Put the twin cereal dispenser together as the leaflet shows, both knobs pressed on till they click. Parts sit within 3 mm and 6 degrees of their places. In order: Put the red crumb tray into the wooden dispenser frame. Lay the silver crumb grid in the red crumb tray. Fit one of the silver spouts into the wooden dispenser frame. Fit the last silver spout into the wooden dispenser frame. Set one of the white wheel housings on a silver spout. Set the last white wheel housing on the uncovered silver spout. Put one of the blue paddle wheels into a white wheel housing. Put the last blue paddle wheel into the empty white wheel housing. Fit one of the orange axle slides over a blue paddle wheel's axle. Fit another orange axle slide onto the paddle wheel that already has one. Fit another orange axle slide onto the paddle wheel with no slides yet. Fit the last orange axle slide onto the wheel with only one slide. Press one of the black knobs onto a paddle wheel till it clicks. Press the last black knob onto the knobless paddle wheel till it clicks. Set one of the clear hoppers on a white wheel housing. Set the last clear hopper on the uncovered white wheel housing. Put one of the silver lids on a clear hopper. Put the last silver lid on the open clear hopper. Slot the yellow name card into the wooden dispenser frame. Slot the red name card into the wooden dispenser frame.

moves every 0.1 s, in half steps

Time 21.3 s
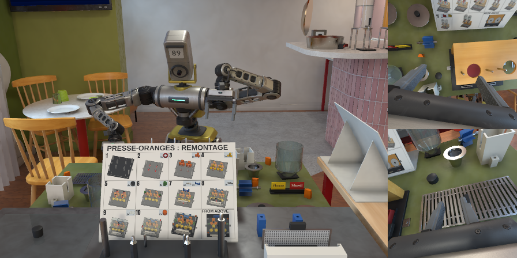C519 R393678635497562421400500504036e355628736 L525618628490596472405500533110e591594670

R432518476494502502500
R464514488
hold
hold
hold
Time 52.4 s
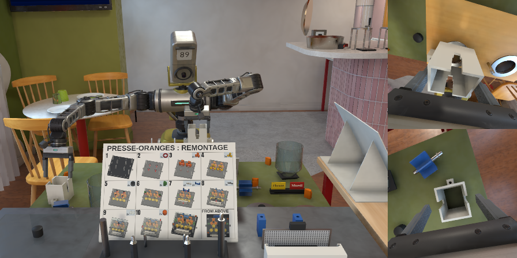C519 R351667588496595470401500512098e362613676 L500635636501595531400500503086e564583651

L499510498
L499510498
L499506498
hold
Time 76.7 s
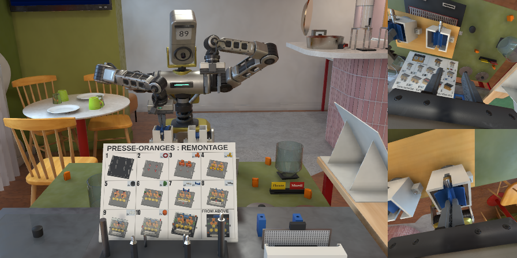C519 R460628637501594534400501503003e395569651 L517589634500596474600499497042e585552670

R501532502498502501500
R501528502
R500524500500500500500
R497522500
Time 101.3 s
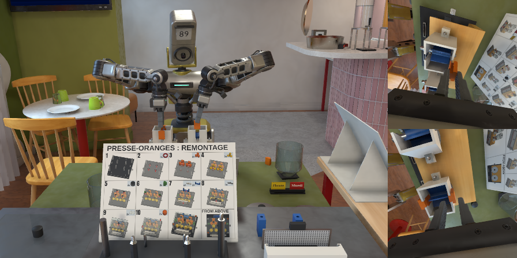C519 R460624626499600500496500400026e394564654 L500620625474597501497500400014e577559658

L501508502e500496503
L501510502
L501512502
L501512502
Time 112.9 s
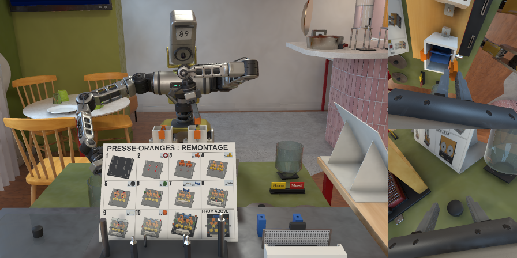C519 R411681602565564460448500415060e360610684 L501620644526597499503500600014e559566645

L500504500
L498510501e497492503
L498512501e497486505
L500510500e497486505
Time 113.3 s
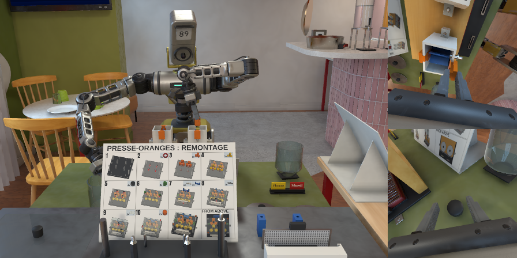C519 R411681602565564460447500415060e360610684 L500622645526597499503500600014e558564646

L500510500e498496501
L500510500e499502498
L500512500e499504498
L500510500
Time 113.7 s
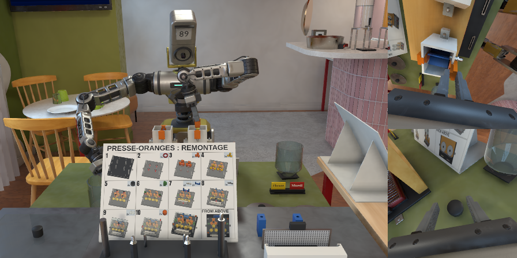C519 R411681602565564460448500415060e360610684 L500624644526597499503500600014e558564646

L500510500
L500510500
L500510500
L500510500
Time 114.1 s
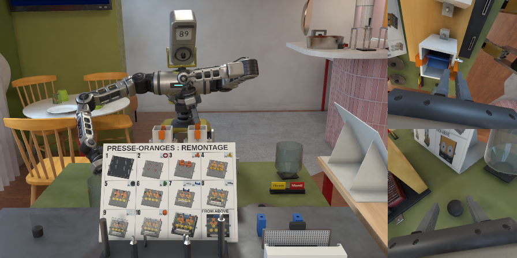C519 R411681602565564460448500415060e360610684 L500626644526597499503500600014e558565645

L500510500
L500512500
L500512500
L500510500
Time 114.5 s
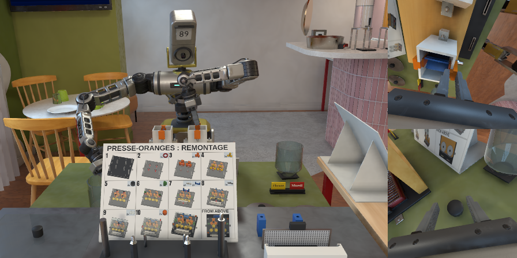C519 R411681602565564460448500415060e360610684 L500629645526597499503500600014e558566645

L500510500
L500510500
L500510500
L500510500
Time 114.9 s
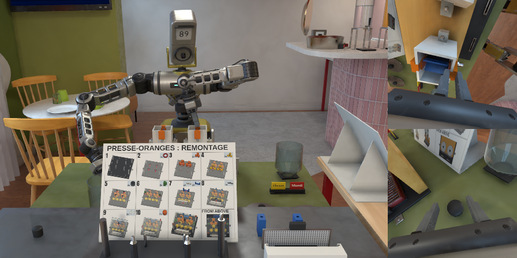C519 R411681602565564460448500415060e360610684 L500631645526597499503500600014e558567644

hold
hold
L500502500502500499515
R500502500 L500498500502500499512
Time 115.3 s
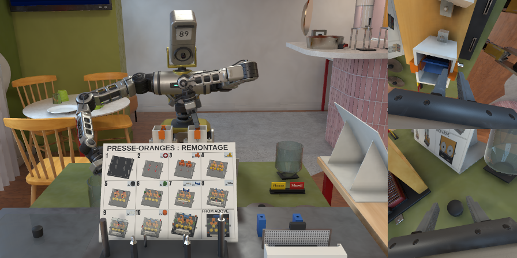C519 R411681602565564460448500415060e360610684 L500631645526596500503500600029e557568644

R500518497 L500484500
R500534494501500502500 L500468500
R500542497 L502464499
R500538500 L502470499
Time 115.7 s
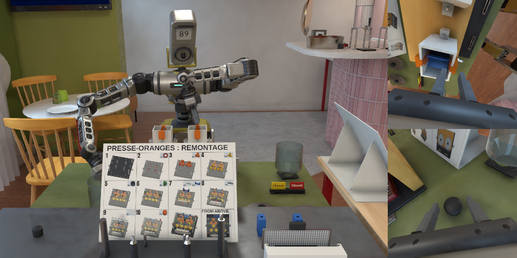C519 R411688601565565460448500415060e362613683 L501625644526597500503499600026e558566645

R498524501 L500482500
R500510500
hold
R500500500500500500472
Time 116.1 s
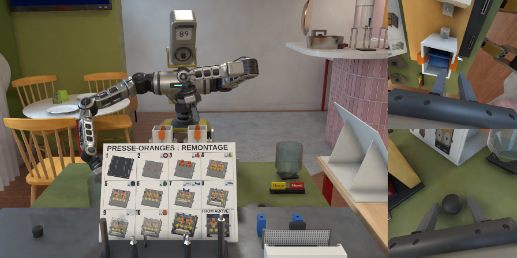C519 R411690601565565460448500415060e363615682 L500624644526596500503499600026e558565646

hold
hold
hold
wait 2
R500480500 L531494497500514516500
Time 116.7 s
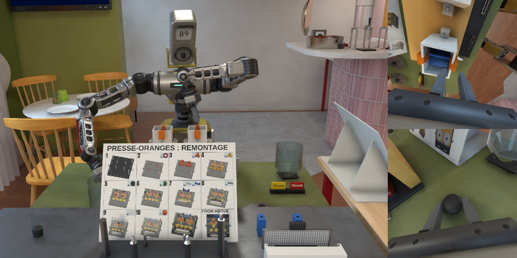C519 R411690601565565460448500415041e363615682 L501624644525597500504499600026e558565646

R500456500500502500500 L563490494500526528503
R500422497500512503500 L589508493503532537500e649546568
R497404497497522505500 L591532493504534539511e649564589
R493406501496528508500 L577546495506530535500
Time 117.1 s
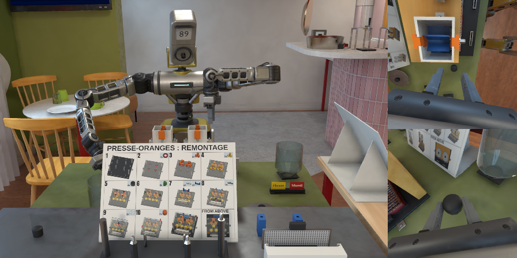C519 R411673601558566452439497421041e358606686 L519627643498600499527502596040e586574659

R491420508498530507500 L556548495508526528500
R488430508500530506500 L543548495507524523510
R486440512501530507500 L536548493508522522500
R490448516499530508500 L529550494510522521500
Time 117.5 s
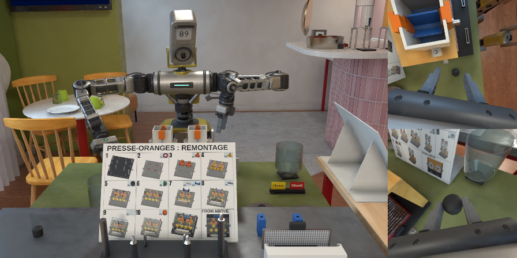C519 R408659603542569441423492436041e354595694 L527637642481598507543502590050e600586672

R489456517499532508500 L520550493510522521500
R484456519502534509500 L519554494510522521509
R476450528503542513500 L521572490516528525500
R471446537504552515500 L522592489522534529500
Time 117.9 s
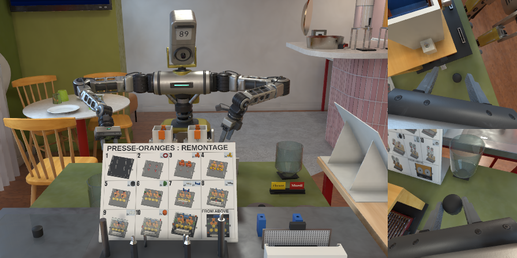C519 R405649609519572433410486459041e353593701 L532651640467592522559502581059e603592677

R467442541504558515500 L523598493526538531500e485540476
R467440544506560516500 L527596504527540529500e476542465
R466440547509560516500 L530592511529540528500e469546461
R469442550512560514500 L533588517531538524500e461552457
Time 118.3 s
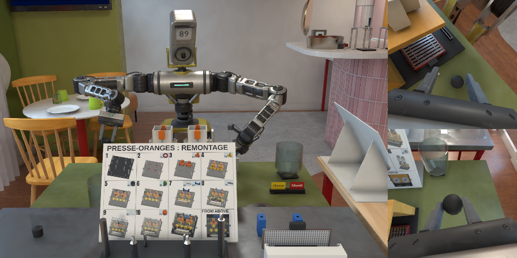C519 R398636619482575436403476500041e353591701 L538672641459576551579501561059e598602670

R470444551513560512500e513488450 L531574521528534518500e459548461
R471444553516558513500e515484443 L527556522522528513500e463540466
R474450556517558511500 L517530514512516508500
R477454553516558510500 L507510505504506502500
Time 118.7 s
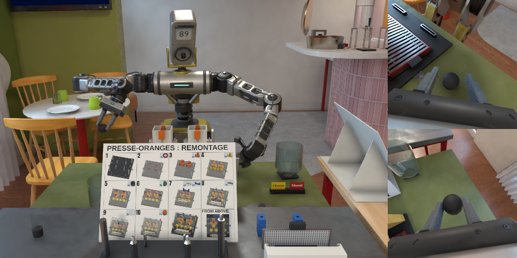C519 R392624630453577458413467537041e355587691 L542681645463564568588501548059e591610663

R485470544515550508500e524466451
R492486533514542507500e524444464
R496494529512540505500e524434472
R497504534514546507500e531432469
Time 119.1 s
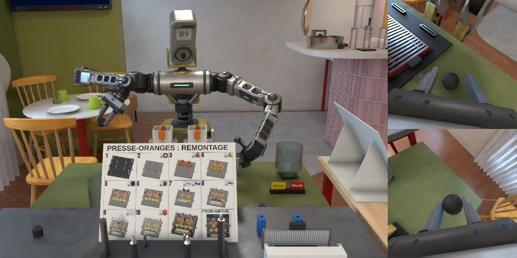C519 R390621637439577482431459559041e360577683 L542681645464564568588500547059e591610663

R501516538515554508500e537440461
R507530539516558507500e541460455 L500502500
R513540537517558504500e537486453
R516544534517558504500e532500454
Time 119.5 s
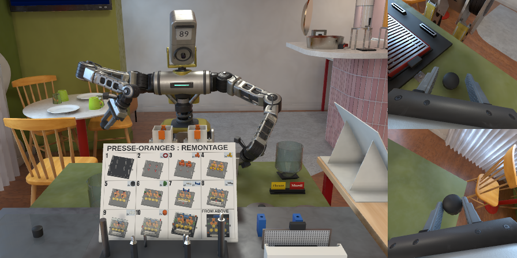C519 R392628645435574519462448576041e368569674 L542681645464564568588500547059e591610663

R519542531517558504500e530502459
R523534530518556503500e528500465
R529528531518556500500e524506472
R537520529517558499500
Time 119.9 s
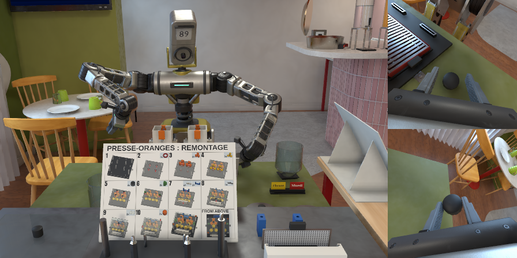C519 R397635652449568553497437577041e374569666 L542682645464564568588500547059e591610663

R542512525517558499500
R548508522519556497500
R551506520519556497500
R552504519519558494500
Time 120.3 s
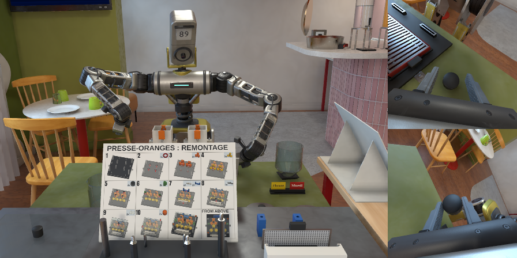C519 R407637657478559577526427563041e375574663 L542681645464564567588500547059e591610663

R551504517518558493500
R550504516516558491500
R551504514515556490500
R553504513515556487500
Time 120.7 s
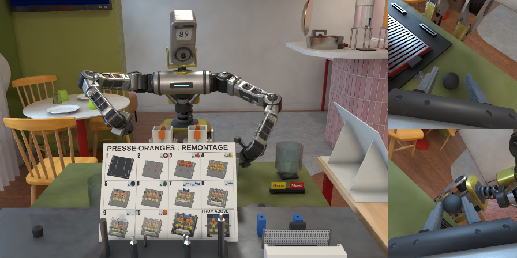C519 R418637660517550585542418539041e372579665 L542681645464564567588500547059e591610663

R552504511514558486500
R552504509513558484500
R552504509511558485500
R552504506510558484500e455542562
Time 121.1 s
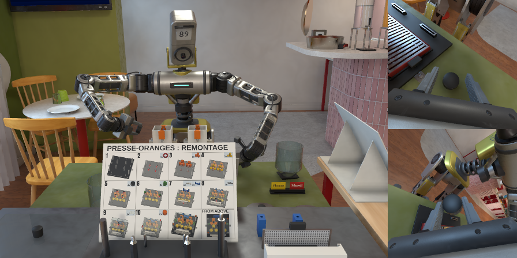C519 R430638662556538573544411512041e364584673 L542681645463564568588500547059e591610663

R549504506509558482500e457542567
R547504502506558482500e461534572
R547504500504556483500
R540502500503548485500
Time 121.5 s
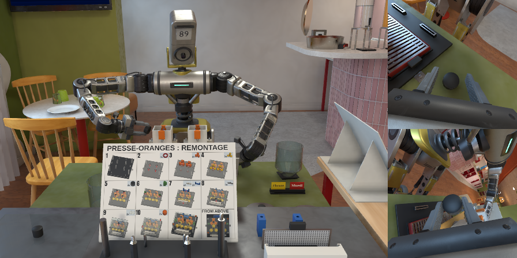C519 R440639662585526545533406491041e356592688 L542681645464564568588500547059e591610663

R533502501501540486500e482522557
R528502500500534487500e486528554
R523500499499528490500e490528547
R516500500499522493500e495522538
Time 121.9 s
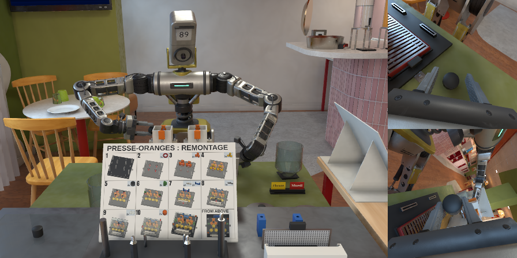C519 R445639662595518524522404485041e353597699 L542681645464564567588500547059e591611663

R513500500499516496500e496516529
R510502499499514496500e498512523
R510502499499512496500e498512520
R510500499499514496500e499514524
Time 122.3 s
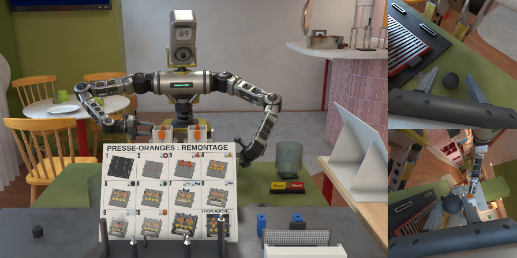C519 R448640662598515514518403484041e353600704 L542682645464564567588500547059e591610663

R511500501499514496500e501518523
R511500501500514494500e500514521
R510500499499514496500e501516523
R510500499499514496500e502516521
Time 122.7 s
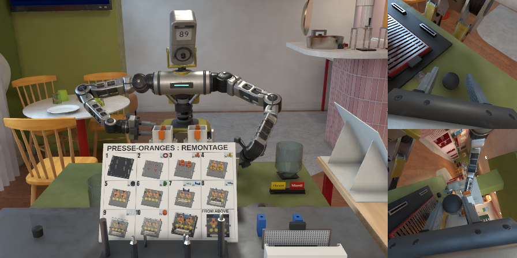C519 R450640662599512504513402483041e352603709 L542681645464564568588500547059e591610663

R510502499498514494500e502520524
R510502499498514494500e504520523
R510502499499514496500e504520526
R510500499499514496500e504518526
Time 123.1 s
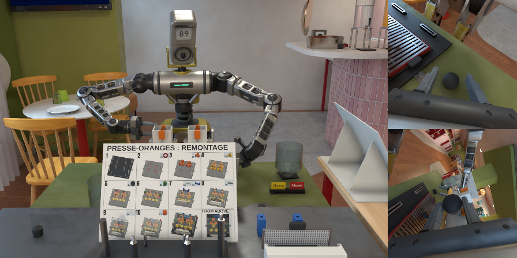C519 R452640661599509493507402483041e353607714 L542681645463564567588500547059e591610663

R509502498499516496500e505518525
R509502498499516496500e505516525
R513500500498518494500e509524529
R521500500494532490500e520548561
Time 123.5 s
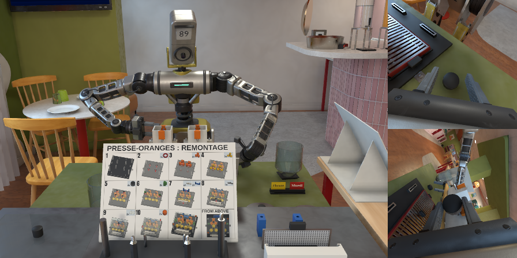C519 R455640661598504480501401484041e354611720 L542682645464564568588500547059e591610663

R527502498493546485500e546582600
R528502492490554485500e569596619
R524502485488556486500
R518502485488550489500
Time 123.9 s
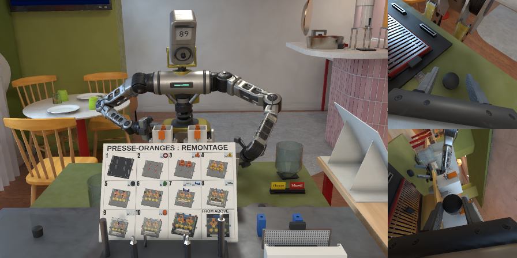C519 R460641659583491444486401494041e368629742 L542681645464564567588500547059e591610663

R514500488491540492500
R508500494496524495500
R503500497499508498500
hold
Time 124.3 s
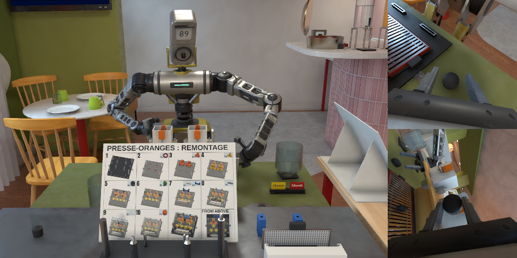C519 R461641658573487433483401500041e381637754 L542681645464564567588500547059e591610663

hold
R500500500
hold
R499500496499500498500
R498500491497500500500
R499500490
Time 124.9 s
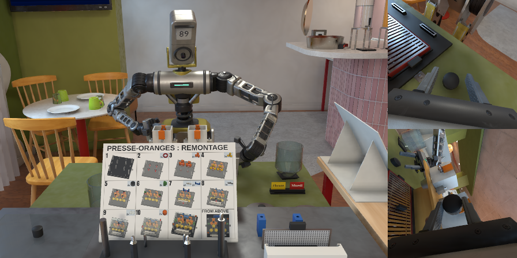C519 R461641657573487433483402501041e381638753 L542681645464564567588500547059e591610663

R501498489
R500500487
R498500488
R498500488
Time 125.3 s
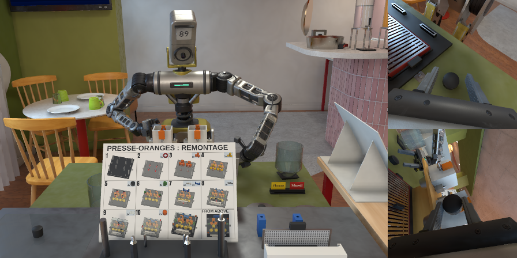C519 R461641654574486434483401501041e380639750 L542681645464564568588500547059e591610663

R501500489
R501500489
R499502490
R499500490
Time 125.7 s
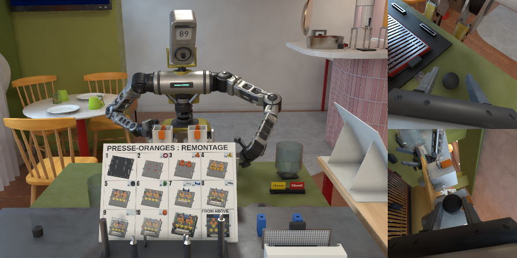C519 R461641652573487434483401501041e380640747 L542681645464564567588500547059e591610663

R499500490
hold
hold
R498498501
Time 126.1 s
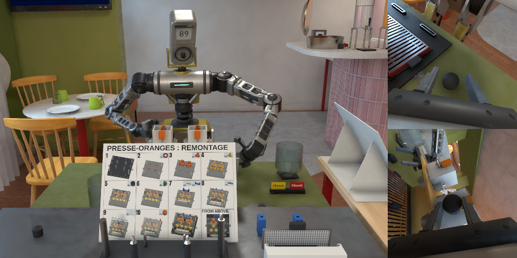C519 R461641651574486434483401501041e379641746 L542681645464564567588500547059e591610663

R498498507
R499498508
hold
hold
